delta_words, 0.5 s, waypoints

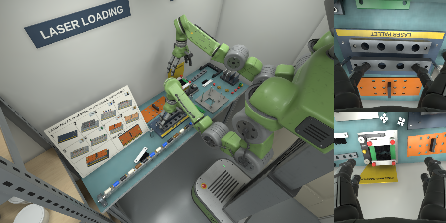R 76 658 868, 0 100 0, -77 0 -64, 126, tips 18 -74 147, 18 74 147, -18 74 147, -18 -74 147. L 27 837 624, 0 100 0, -74 0 -67, 126, tips 18 99 131, 18 -104 128, -18 -49 147, -18 54 146. Base. Camera 874, 0 78 62, 100 0 0

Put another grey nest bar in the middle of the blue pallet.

R right 0 L right 3 tipaway 0t500500500i500499499m500512500r500490500 B500500500
